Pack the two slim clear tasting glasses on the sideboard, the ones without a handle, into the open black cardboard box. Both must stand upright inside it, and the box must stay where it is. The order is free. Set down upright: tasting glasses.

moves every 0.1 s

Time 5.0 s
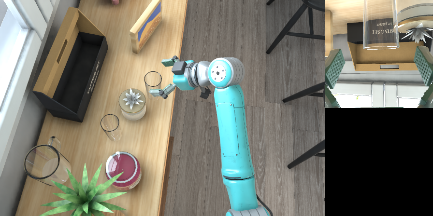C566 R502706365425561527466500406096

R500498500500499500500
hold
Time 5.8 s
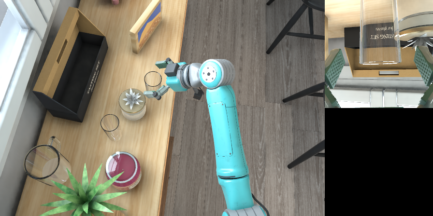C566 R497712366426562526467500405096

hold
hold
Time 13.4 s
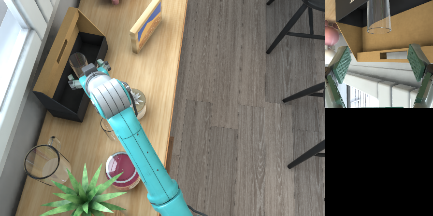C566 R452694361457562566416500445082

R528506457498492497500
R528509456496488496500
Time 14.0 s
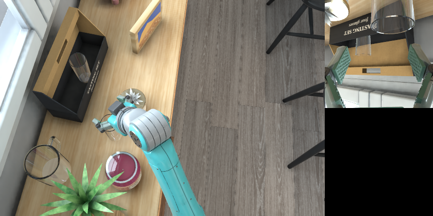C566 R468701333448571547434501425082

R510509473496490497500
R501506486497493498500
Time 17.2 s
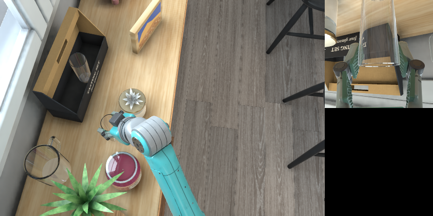C566 R466713330446574540441501419051

hold
hold
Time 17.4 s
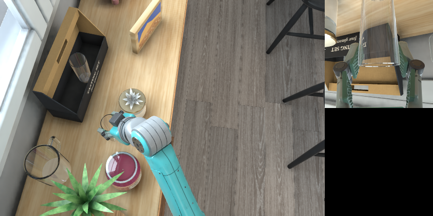C566 R466713330446574540441501419051

hold
R500488499
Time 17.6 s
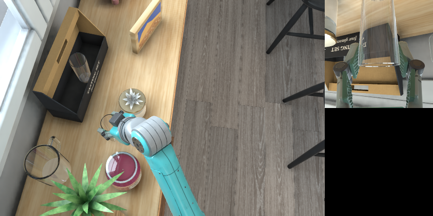C566 R466712330446574540441500419051

R500476499
R499464501500498500500
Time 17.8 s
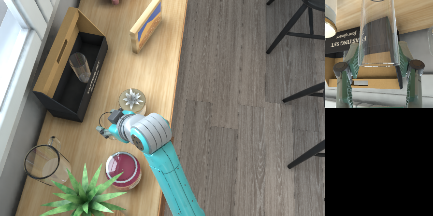C566 R466706330446574539441500419051

R498459503500496500500
R496465504500496500500
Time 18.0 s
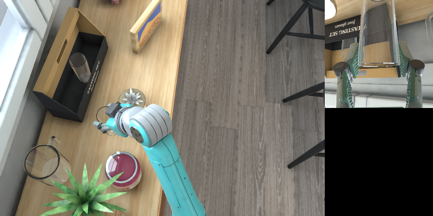C566 R466698331444574538444500417051

R495475504500497500500
R497487502500498500500
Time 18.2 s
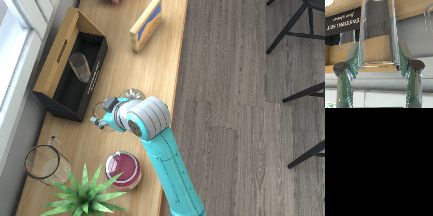C566 R464694332444574536446500416051

R500494500
hold
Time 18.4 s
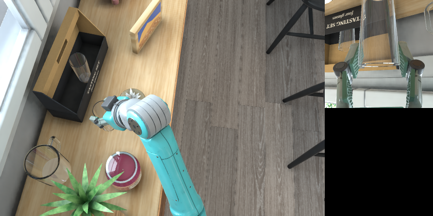C566 R464693332444574536446500416051

hold
R497489502500498500500
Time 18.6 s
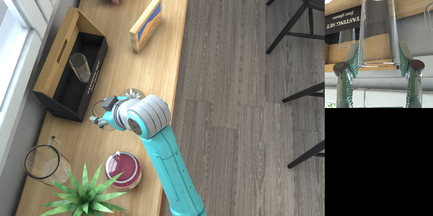C566 R464693332443574536446500416051

R492481507500496500500
R481479517500495500500
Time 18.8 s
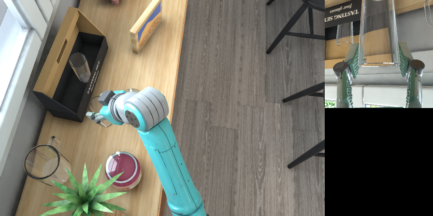C566 R462689335442574534449500414051

R471483526500493500500
R465488531501492501500
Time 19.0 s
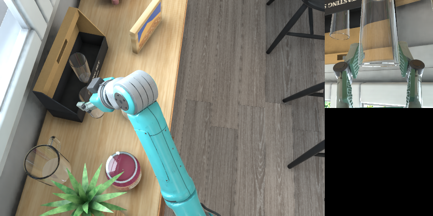C566 R454686342440575530454500411051

R464493533501492501500
R465498532501493501500
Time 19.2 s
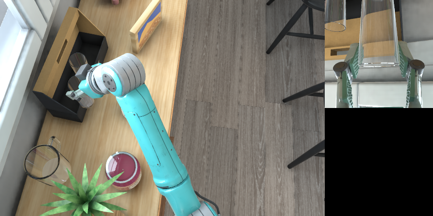C566 R446686349438574526460499408051

R468500528501493501500
R474506523501494500500
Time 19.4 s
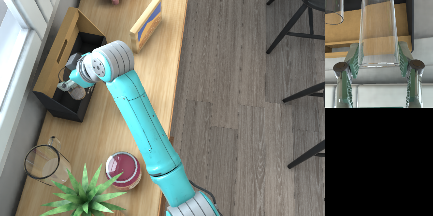C566 R440686356437574523465499406051

R480511518501495500500
R488520511
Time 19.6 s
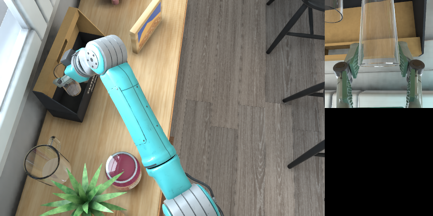C566 R436690360436574521468500405051

R495526504
R499531500
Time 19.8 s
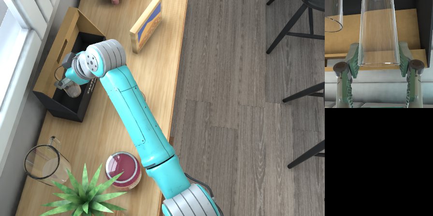C566 R435697360436574521468500405051

R500531499
R501528499
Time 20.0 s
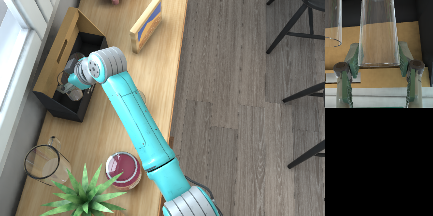C566 R435704360436574522468500405051

R502525498
R502518498
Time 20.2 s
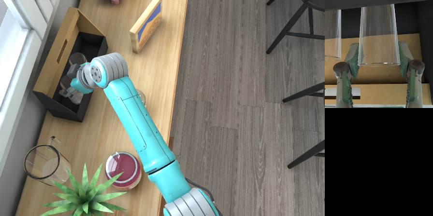C566 R435709360436574522468500405051

R501511499
R501505499
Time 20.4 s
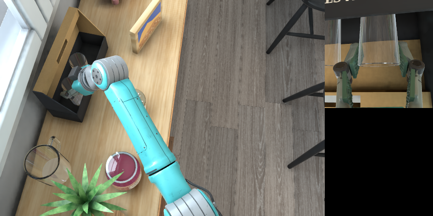C566 R435712360436574522468500405051

hold
hold
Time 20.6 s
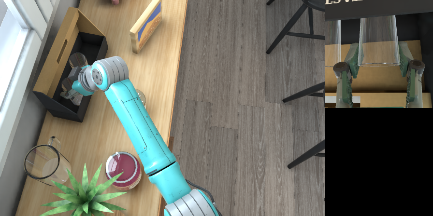C566 R435712360436574522468500405051

R501499499500500500517
hold
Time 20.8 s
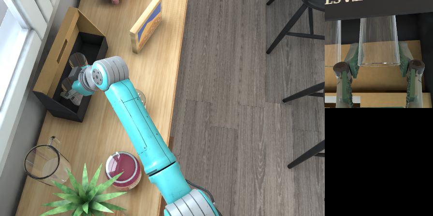C566 R435712360436574522468500405051

hold
hold
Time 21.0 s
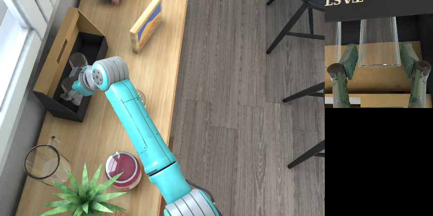C566 R435712360436574522468500405062

hold
hold
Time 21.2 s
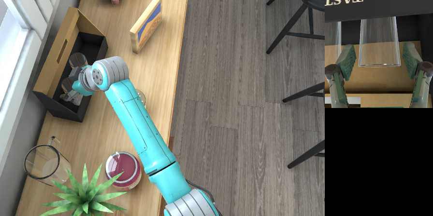C566 R435712360436574522468500405068

R504494498
R510488496
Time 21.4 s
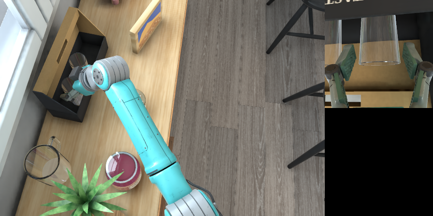C566 R436711360436574522468500405068

R517480494500500500505
R523472492
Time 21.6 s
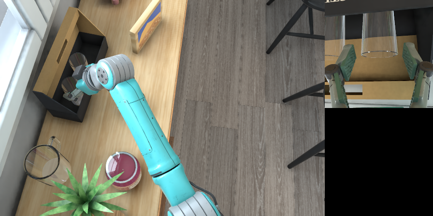C566 R440706359436574522468500405068

R528467490500499500522
R531464490
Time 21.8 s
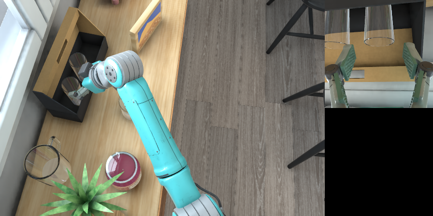C566 R445701357436574522468501405068

R531464490500500500528
R529466491
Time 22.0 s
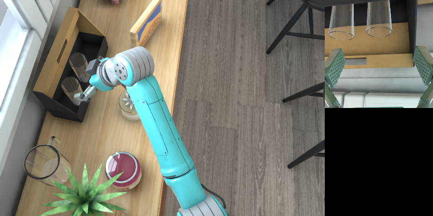C566 R451693355436574522468501405094

R524472492
R517479493
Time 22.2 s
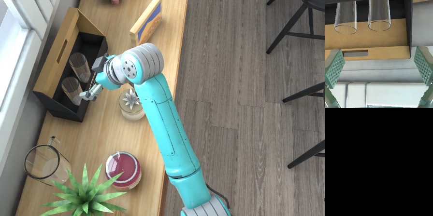C566 R457686353436574523468501405096

R510487496
R505494498
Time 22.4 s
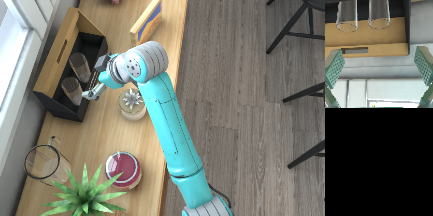C566 R459684352436574522468501405096

hold
hold
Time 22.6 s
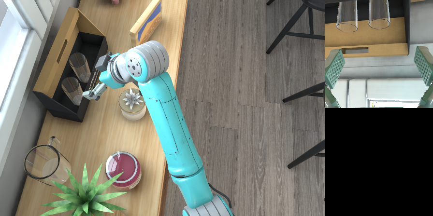C566 R459684352436574522468501405096

R500498499
hold
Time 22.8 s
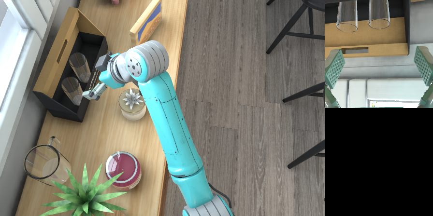C566 R459684352436574522468501405096

hold
hold
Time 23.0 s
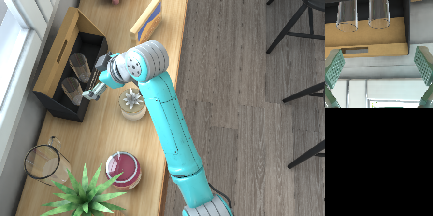C566 R459684352436574522468501405096

hold
hold
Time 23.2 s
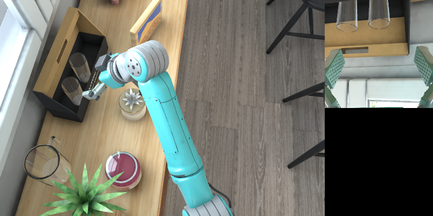C566 R459684352436574522468501405096

hold
hold
